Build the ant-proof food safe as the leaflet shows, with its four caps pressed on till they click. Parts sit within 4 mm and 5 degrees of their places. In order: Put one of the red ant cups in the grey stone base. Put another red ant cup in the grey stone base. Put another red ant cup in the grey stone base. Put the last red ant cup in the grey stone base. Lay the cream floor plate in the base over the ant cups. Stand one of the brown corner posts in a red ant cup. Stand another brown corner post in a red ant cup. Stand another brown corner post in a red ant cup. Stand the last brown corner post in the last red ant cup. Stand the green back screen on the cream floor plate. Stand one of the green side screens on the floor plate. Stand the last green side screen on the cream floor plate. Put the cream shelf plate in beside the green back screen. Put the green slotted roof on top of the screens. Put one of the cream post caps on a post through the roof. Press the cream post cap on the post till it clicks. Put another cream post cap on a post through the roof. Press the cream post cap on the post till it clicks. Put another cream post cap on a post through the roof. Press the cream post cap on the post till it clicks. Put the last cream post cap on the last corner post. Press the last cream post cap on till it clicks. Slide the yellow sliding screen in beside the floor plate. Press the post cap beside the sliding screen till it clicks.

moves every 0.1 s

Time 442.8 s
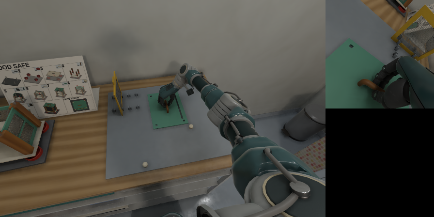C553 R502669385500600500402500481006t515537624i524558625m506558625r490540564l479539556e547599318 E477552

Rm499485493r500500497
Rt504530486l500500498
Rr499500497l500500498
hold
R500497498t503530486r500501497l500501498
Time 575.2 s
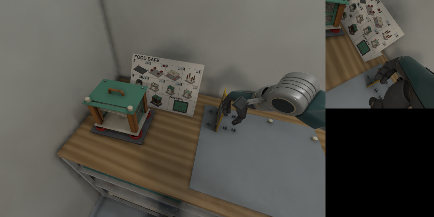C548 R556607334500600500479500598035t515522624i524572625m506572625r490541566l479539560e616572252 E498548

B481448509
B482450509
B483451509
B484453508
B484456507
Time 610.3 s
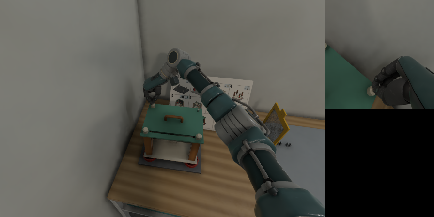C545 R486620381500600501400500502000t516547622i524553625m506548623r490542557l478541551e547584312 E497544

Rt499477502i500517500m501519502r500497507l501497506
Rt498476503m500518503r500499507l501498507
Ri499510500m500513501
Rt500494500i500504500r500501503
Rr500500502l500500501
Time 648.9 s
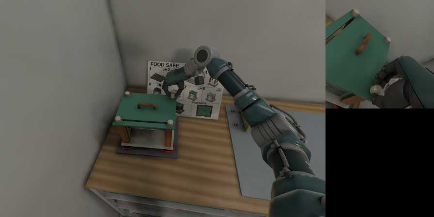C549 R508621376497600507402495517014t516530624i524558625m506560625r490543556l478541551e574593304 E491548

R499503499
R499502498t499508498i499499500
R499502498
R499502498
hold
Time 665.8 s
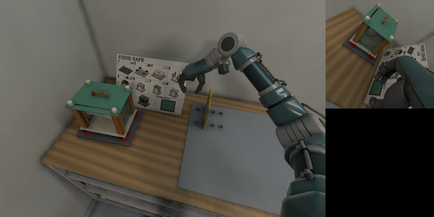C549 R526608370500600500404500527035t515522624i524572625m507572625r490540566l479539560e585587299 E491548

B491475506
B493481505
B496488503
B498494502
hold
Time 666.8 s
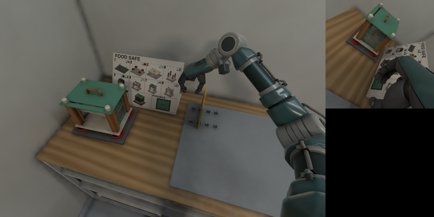C549 R526608370500600500404500527035t515522624i524572625m507572625r490540566l479539560e586587299 E491548

hold
hold
E496497
E485489
E474481
E474481
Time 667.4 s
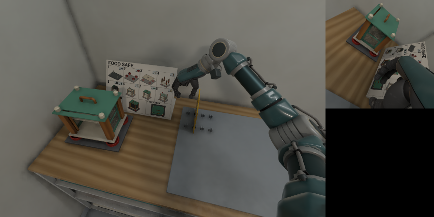C546 R518609371500600500402500521035t515522624i524572625m507572625r490540566l479539560e582588303 E488545

hold
hold
hold
hold
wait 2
R504501503t500501500i500499500m500499500
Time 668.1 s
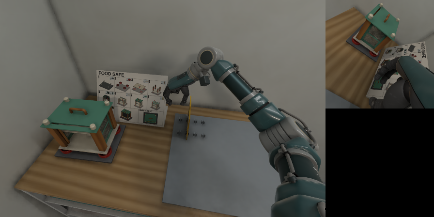C544 R511610372500600500401500517035t515522624i524572625m507572625r490540566l479539560e578588307 E485543

R510504509t500503500i500497500m500497500
R516507516t500504500i500498500m500498500r500500499
R519508521t500508498i499496499m500496499r500500497l500500498
R522508524t500503500i500496500m500496500r499500500l501500500
R523507525t500502500i500498500m500498500r499500500
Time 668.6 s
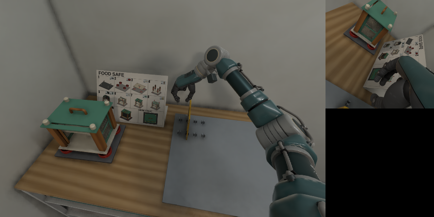C544 R521614382500600499401500517023t515528624i524567625m506567625r490540565l479539559e576587308 E485543

R524508524501501500500t500498501m500499500r500500502l500500501
R524509523t500503500i500495500m500495500r500500501
R521510520t500504500i500495500
R518508517
R512508511t500504499m500499499r500500499
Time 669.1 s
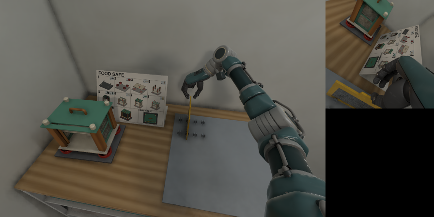C544 R532619393500600500402500517015t515532624i524562625m506562625r490540566l478539560e571584312 E485543

R506508506t500501500i500499500m500499500r501500500
R501511502t500501500i500499500m500499500r500500499
R499512499t500505499i500497499m500497499r500500498l501500498
R498514498500500500500t500499500i500500501m500500501r499500500l501500500
R499514498i500501501m500501501r500500501
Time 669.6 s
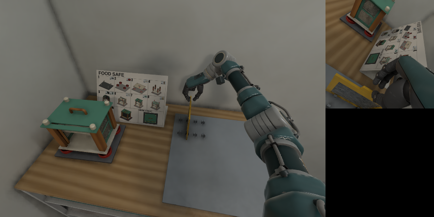C544 R533625394500600500402500517011t515534624i524561626m506560625r490540565l479539559e569585313 E485543

R499512499i500501500l500500501
R499509498t500499501
hold
R499501497
hold
hold
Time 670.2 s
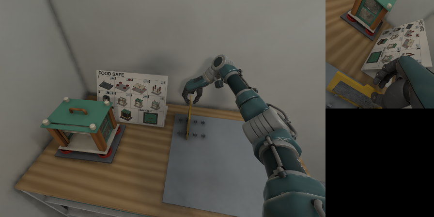C544 R533629394500600500402500517014t515532625i524561625m506561626r490540566l479539560e568586313 E485543

hold
R498501498
R497503497
R497506497
R498507497
R498508498
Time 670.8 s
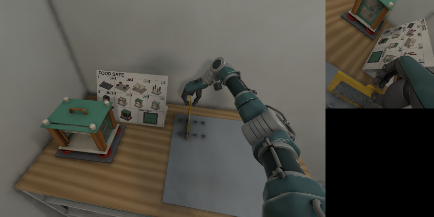C544 R532632394500600500402500517014t515532625i524561625m506561626r490540566l479539560e568587313 E485543

R499507499
R499505499
hold
R499500498
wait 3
Rt500506500i500496501m500494500
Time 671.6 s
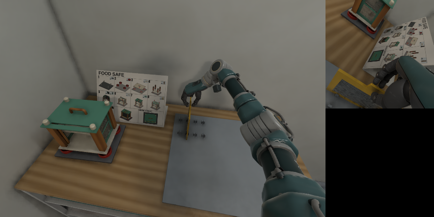C544 R532634394500600500402500517014t515532625i524561625m506561626r490540566l479539560e567588313 E485543

hold
Rt500506500i500494500m500494500
Rt500506499i500493499m500494499
Rt500504499i500497499m500497499
Rt501510496i499496498m499495497r500500498l500500498
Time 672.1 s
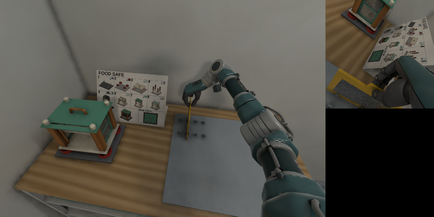C544 R532634394500600500402500517002t515537625i524555626m507555626r490540566l479539560e567588313 E485543

Rt502517493i498494497m499493496r500500497
Rt502518493i498492497m499492496r500500497l501500497
Rr500500497
Rm499492496r500500497l501501497
R499496498r500500497
R499493498r500500497l500500498
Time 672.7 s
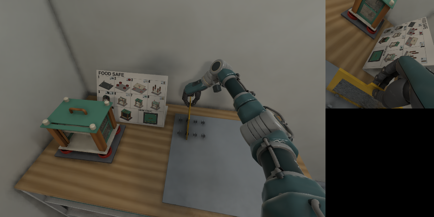C544 R532634394500600500402500517001t515539624i524555625m506555625r490540561l479540555e567588313 E485543

R499490498r500501497l500500498
R499488498
R499485498r500501498l500501498
R500483498
R500483498
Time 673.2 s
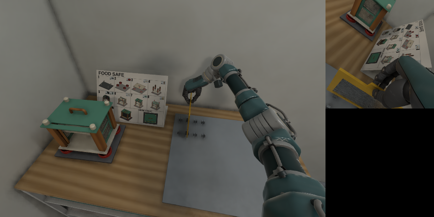C544 R532628394500600500402500517001t515539624i524555625m505555625r490541558l479540552e568586313 E485543

R500485498i498492497r499501499l500501499
R499487498
R498489498
R498492498r500502499
R499495498
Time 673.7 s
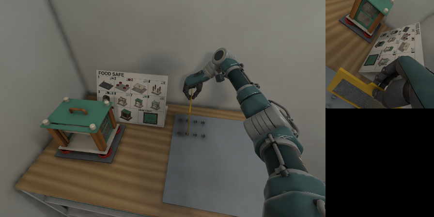C544 R532622394500600500402500517001t515539624i523555625m505555625r490542556l478542551e568584314 E485543

hold
hold
hold
R497493495500502500500e505497499
R494486492500505500500
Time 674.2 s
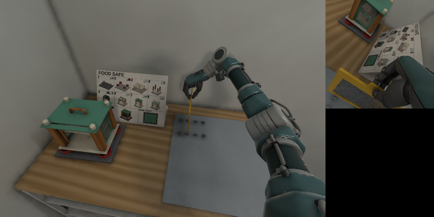C545 R532620394500600500402500519001t515539624i523555625m505555625r490543556l478542551e569583313 E485543

R490478488500507500500
R488476486500508500500
R488475485500509500500
R489474485500510500500t501516494m500492496
R489473485500510500500
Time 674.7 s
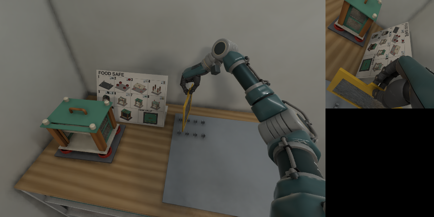C544 R526608388500600500406500534001t515539624i523555625m506555625r490543556l478542551e577583310 E485543

R489473485500509500500
R489473485500509500500
R488474484500509501500
R487477485500510501500
R486480486500510500500
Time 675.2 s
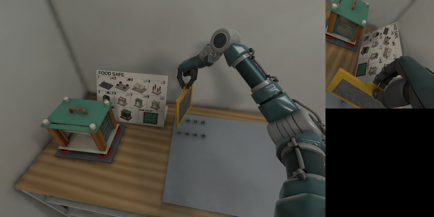C544 R521596381499600500412499548001t515539624i523555625m506555625r490543556l478542551e581581308 E485543

R485484487500510500500
R483487487500510500500
R481490487501510501500
R480490487501510501500
R480490488500511500500
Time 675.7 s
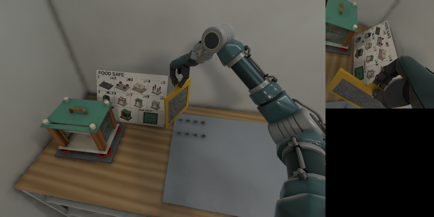C544 R513590376499600501422498563001t515539624i523555625m506555625r490543556l478542551e581581308 E485543

R480489489500511500500
R480489489500510500500
R482489489501510500500
R482489488501510501500
R481490488501511501500
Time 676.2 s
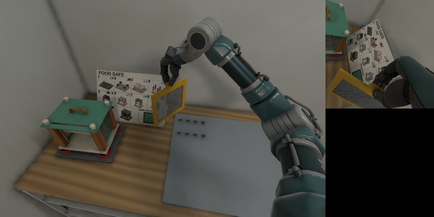C544 R504585371499600502435498576001t515539624i523555625m506555625r490543556l478542551e577579310 E485543

R481490488500511500500
R481489487500511500500e489493507
R480489487500510500500
R481488487501510500500
R481490488501510500500
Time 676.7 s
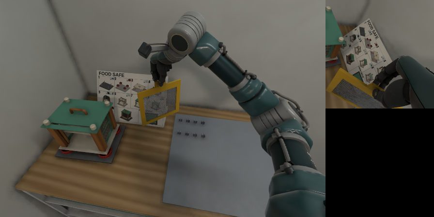C544 R494580365499600503453497588001t515539624i523555625m506555625r490543556l478542551e571577315 E485543

R482490488500511500500
R482491488500511500500
R482491488500510500500
R482490487501510501500
R482489487501511501500e484486508
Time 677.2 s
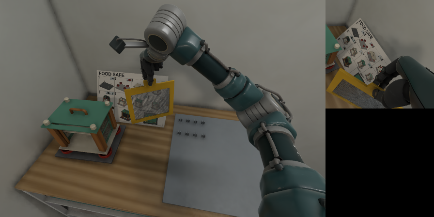C544 R485576359498600504470496595001t515539624i523555625m506555625r490543556l478542551e562575319 E485543

R481490487500511500500e486479508
R481491488500510500500e487476507
R482491489500509500500e489477505
R485492490500508500500e490479504
R488493492500506500500e491482503
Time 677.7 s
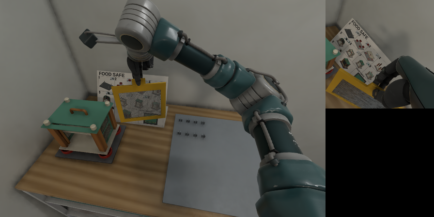C544 R477571355498600504486495599001t515539624i523555625m506555625r490543556l478542551e555563322 E485543

R492496494500504500500
R495496497e498493501
hold
hold
hold
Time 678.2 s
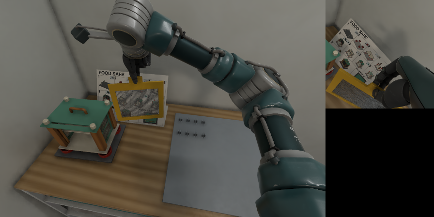C544 R475569354498600504489495599001t515539624i523555625m506555625r490543556l478542551e553559323 E485543

R499500498
hold
hold
R498501498
hold
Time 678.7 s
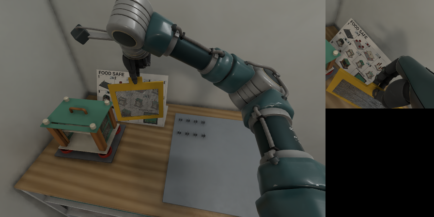C544 R475570354498600504489495599001t515539624i523555625m506555625r490543556l478542551e553559323 E485543

hold
hold
B500501500
B501506498
B502515496
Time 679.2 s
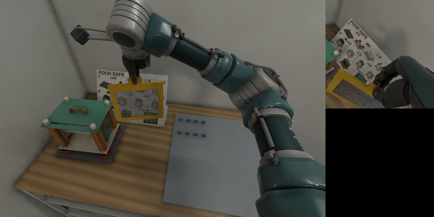C544 R475570354498600504489495599001t515539624i523555625m506555625r490543556l478542551e553559323 E485543

B504527492
B505539489
R496499498 B506549486
B507557484
R500499498501501500500 B509562483
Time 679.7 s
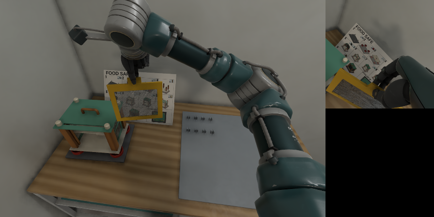C544 R474570354498600505489495599001t515539624i523555625m506555625r490543556l478542551e555559324 E485543

B509565482
R500500499500500500500 B509567481
R500500499 B509566481
B509564482
B509558483
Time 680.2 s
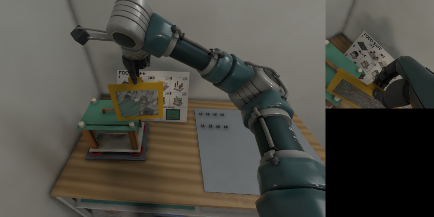C544 R475570354498600505489495599001t515539624i523555625m506555625r490543556l478542551e556559324 E485543

B507552485
B506543487
B504533491
B503522494
B501511497
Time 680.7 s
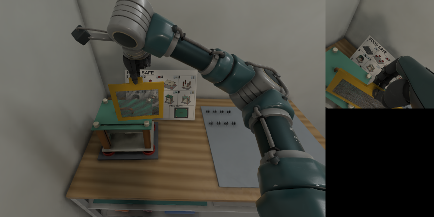C544 R476570354498600505489495599001t515539624i523555625m506555625r490543556l478542551e555559323 E485543

hold
hold
B500501500
B501503499
B501505499
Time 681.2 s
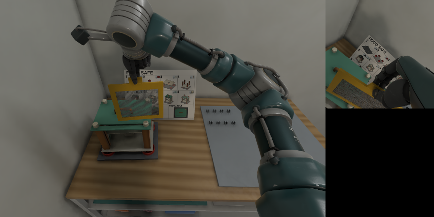C544 R475570354498600505489495599001t515539624i523555625m506555625r490543556l478542551e553559323 E485543

B501506498
B501507498
B501507498
B501508498
B501508498
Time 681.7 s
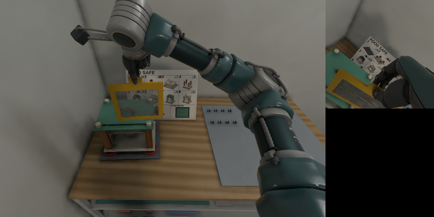C544 R475570354498600505489495599001t515539624i523555625m506555625r490543556l478542551e553559323 E485543

B501509497
B501509497
B501510497
B501511497
B501511497
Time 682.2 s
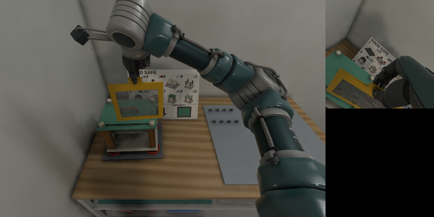C544 R475570354498600505489495599001t515539624i523555625m506555625r490543556l478542551e553559323 E485543

B501511497
B502511497
Rt500516494 B502512497
B502512497
B501511497
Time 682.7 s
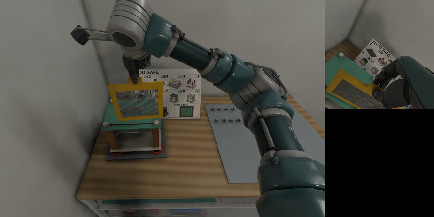C544 R475570354498600505489495599001t514539624i523555625m506555625r490543556l478542551e554559323 E485543

B501511497
B501511497
B501511497
B501510497
B501510497
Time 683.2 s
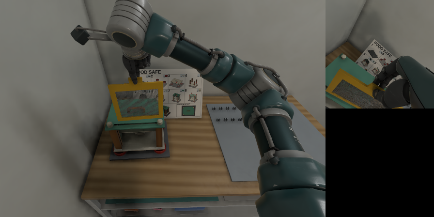C544 R475570354498600505489495599001t514539624i523555625m506555625r490543556l478542551e553559323 E485543

B502509497
B501508497
B501508498
B501507498
B501506498
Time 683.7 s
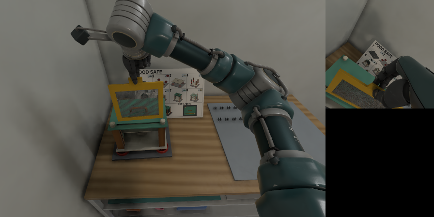C544 R475570354498600505489495599001t514539624i523555625m506555625r490543556l478542551e554559323 E485543

B501505499
B500505499
B500504499
hold
B501501500
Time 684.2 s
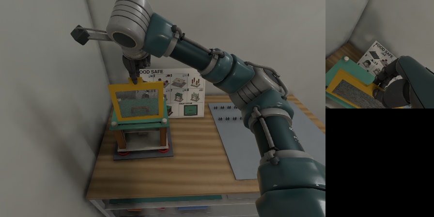C544 R475570354498600505489495599001t514539624i523555625m506555625r490543556l478542551e554559323 E485543

hold
hold
hold
hold
hold
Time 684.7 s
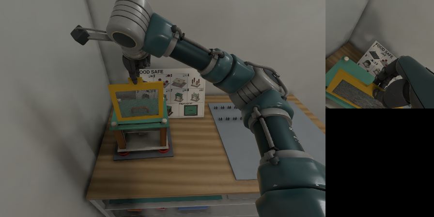C544 R475570354498600505489495599001t514539624i523555625m506555625r490543556l478542551e553559323 E485543

hold
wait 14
E510501
E529502
Rt502516494i498491496m500491495 E546503
E547503
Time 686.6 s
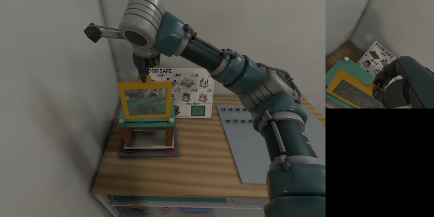C545 R486570356499600505497495600001t514539624i523554625m506554625r490543556l478542551e561559318 E490544

hold
hold
hold
hold
hold
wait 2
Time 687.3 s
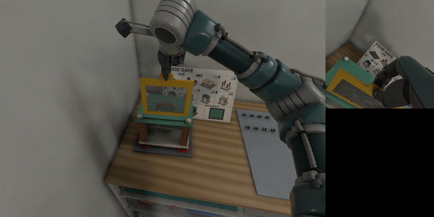C545 R500570356499600505508495600000t515539624i523554625m507554625r490543556l478542551e571559310 E496544

R498500500
R497501502500501500500
R496502504500502499500i499492497
R495503505500502499500
R495504506500502500500
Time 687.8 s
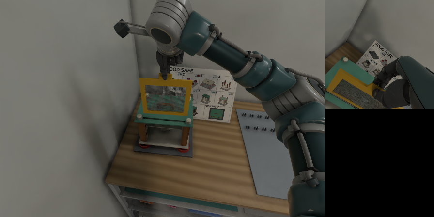C545 R499571358500600505511495599000t515539624i523554625m507554625r490543556l478542551e569559311 E496544

R496505505500502500500
R498506504
R498507501
R498508499e506492498
R498509498
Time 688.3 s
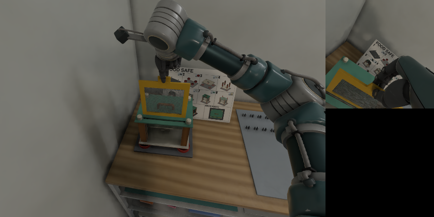C545 R498576360500600505512495599000t515539624i524554625m507554625r490543556l478542551e569560311 E496544

R499507498500500500500
R498509499
R498506500
R499505499
R499503498
